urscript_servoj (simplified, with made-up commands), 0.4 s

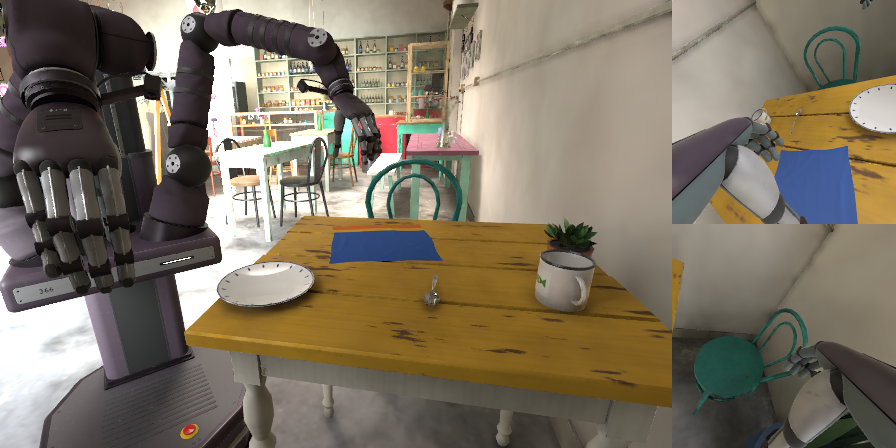R joints -66 55 -62 78 20 41 12, 677 5 207, 0 0 -100, 100 0 0, 114, tips 15 -24 137, 21 109 141, 4 109 141, -13 110 136, -28 111 118. L joints 32 -16 -5 110 10 46 -49, 359 521 225, 0 0 -100, -100 0 0, 107, tips 15 24 137, 19 -109 141, 4 -85 138, -12 -92 136, -29 -104 122. Torso joints 388. Camera 1097 19 343, -81 50 -31, 53 84 -3
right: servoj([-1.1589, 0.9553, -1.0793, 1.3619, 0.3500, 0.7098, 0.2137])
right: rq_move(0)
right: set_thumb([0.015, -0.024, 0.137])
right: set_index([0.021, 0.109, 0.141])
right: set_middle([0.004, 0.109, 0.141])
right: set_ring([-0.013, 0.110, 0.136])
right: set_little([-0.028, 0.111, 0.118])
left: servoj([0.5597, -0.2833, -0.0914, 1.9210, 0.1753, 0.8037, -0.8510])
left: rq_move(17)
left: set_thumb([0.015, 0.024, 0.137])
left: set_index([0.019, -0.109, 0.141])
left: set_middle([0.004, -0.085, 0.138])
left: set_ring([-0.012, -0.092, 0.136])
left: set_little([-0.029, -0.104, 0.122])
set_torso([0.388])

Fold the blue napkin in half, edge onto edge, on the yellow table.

left: rq_move(72)
left: set_index([0.016, -0.109, 0.141])
left: set_middle([0.007, -0.035, 0.082])
left: set_ring([-0.009, -0.032, 0.072])
left: set_little([-0.023, -0.031, 0.065])
